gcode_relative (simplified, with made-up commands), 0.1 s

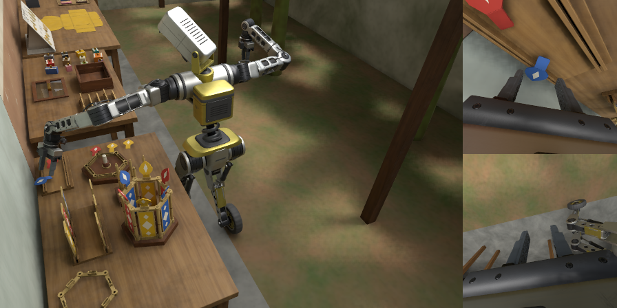R 344 -436 296, 0 0 -100, -100 9 0, 39. L 110 772 71, -21 41 -89, -88 -47 0, 59. Base. Camera -1370 711 1233, 65 -42 -63, -50 -86 5

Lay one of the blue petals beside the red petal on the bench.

T2 G91 G1 X1.0 Y-2.8 Z-3.9 A-0.8 B0.3 C-1.9 S55.8
